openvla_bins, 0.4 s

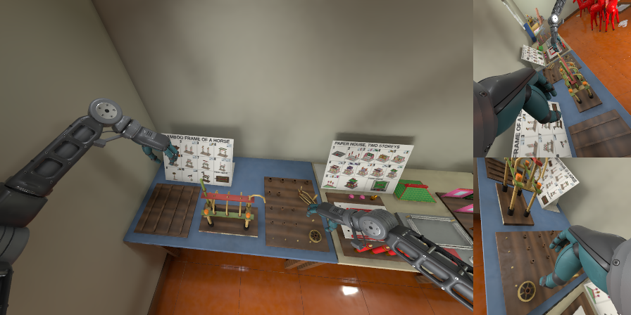R 347 269 668, 1 64 77, -63 -59 50, 69, tips 15 5 124, 24 88 125, 6 89 125, -10 40 66. L -266 12 585, 0 64 77, -100 0 0, 34, tips 15 -22 124, 24 -72 126, 7 -72 125, -10 -40 66. Base. Camera 856, 0 -65 -76

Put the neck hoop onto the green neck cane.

153 173 165 128 126 127 183 128 128 128 128 128 128 128 128 128 128 128 128 128 128 128 128 128 128 91 128 128 128 128 128 128 128 128 128 128 128 128 128 128 128
